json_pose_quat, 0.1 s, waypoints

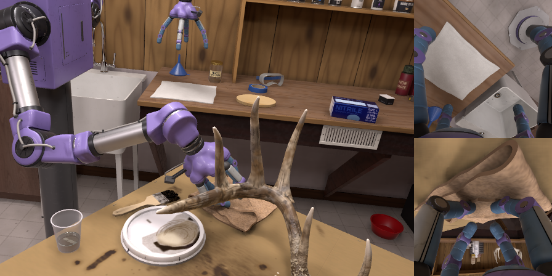R 730 -424 38, 59 17 -79, 35 83 44, 43, tips 0 -31 178, 31 1 178, 0 32 179, -30 0 179. L 444 406 298, 0 0 -100, 0 -100 0, 195, tips 0 110 179, 110 0 179, 0 -110 179, -110 0 179. Camera 698 -1289 583, -5 91 -41, 99 10 9
{"right": {"position": [0.730, -0.424, 0.038], "rotation": [0.281, 0.242, 0.914, 0.166], "gripper": 0.043, "thumb": [0.000, -0.031, 0.178], "index": [0.031, 0.001, 0.178], "middle": [0.000, 0.032, 0.179], "ring": [-0.030, 0.000, 0.179]}, "left": {"position": [0.444, 0.406, 0.298], "rotation": [0.000, -1.000, 0.000, 0.000], "gripper": 0.195, "thumb": [0.000, 0.110, 0.179], "index": [0.110, 0.000, 0.179], "middle": [0.000, -0.110, 0.179], "ring": [-0.110, 0.000, 0.179]}}

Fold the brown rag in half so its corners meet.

{"right": {"position": [0.728, -0.425, 0.036], "gripper": 0.034, "thumb": [0.000, -0.026, 0.178], "index": [0.026, 0.000, 0.178], "middle": [0.000, 0.028, 0.179], "ring": [-0.026, 0.000, 0.179]}, "left": {"position": [0.444, 0.406, 0.297]}}
